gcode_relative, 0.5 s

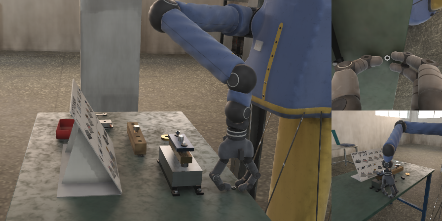R 494 372 4, -6 1 -100, -98 19 6, 18, tips 0 -22 159, 15 19 160, -15 18 160. Base. Camera 1184 1356 604, -39 -88 -29, -92 39 5

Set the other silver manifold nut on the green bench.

G91 G1 X2.4 Y-3.7 Z46.3 A0.0 B0.0 C-0.5 S14.9
M100 (thumb) 0.0 1.5 0.0
M100 (index) 0.0 -1.1 0.1
M100 (middle) 0.0 -1.3 -0.2
